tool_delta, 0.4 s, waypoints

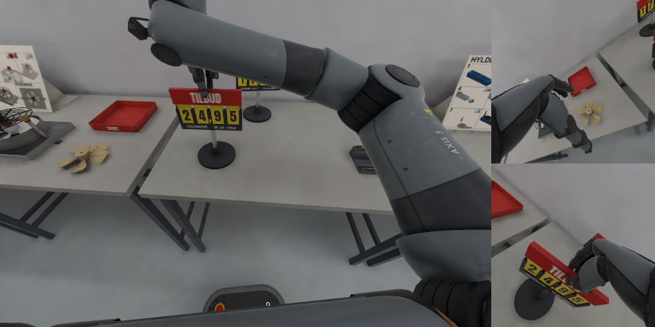R -116 204 465, 0 100 3, 1 -3 100, 6, tips 16 36 124, 25 58 125, 6 58 125, -14 43 56. L -553 93 298, 0 100 0, 8 0 -100, 96, tips 17 13 122, 29 -106 123, 6 -107 125, -18 -107 121. Base. Camera 466, 0 74 67, 100 0 0

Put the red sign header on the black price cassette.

R500500502500500500494t505534484i499482492m500479488r500500500 L500500500
